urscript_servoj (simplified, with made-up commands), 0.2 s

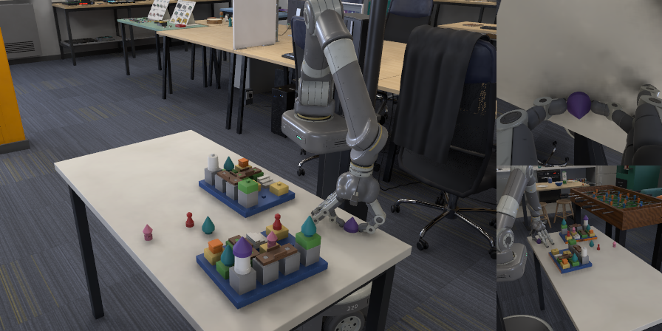R joints -59 37 20 105 -34 50 121, 208 513 5, 3 -3 -100, 73 -68 5, 37, tips 0 -32 158, 30 111 168, 0 28 160, -30 112 168. Torso joints 630. Base. Camera 854 1400 684, -32 -85 -42, -94 35 0
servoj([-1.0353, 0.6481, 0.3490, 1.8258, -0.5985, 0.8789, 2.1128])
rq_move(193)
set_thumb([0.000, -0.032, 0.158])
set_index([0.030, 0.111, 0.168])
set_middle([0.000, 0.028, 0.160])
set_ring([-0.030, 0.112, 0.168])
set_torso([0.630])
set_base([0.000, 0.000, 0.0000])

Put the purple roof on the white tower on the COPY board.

servoj([-1.0335, 0.6509, 0.3510, 1.8260, -0.5947, 0.8735, 2.1120])
rq_move(218)
set_thumb([0.000, -0.028, 0.156])
set_index([0.030, 0.109, 0.170])
set_middle([0.000, 0.021, 0.157])
set_ring([-0.030, 0.109, 0.169])
set_base([0.000, 0.000, 0.0001])
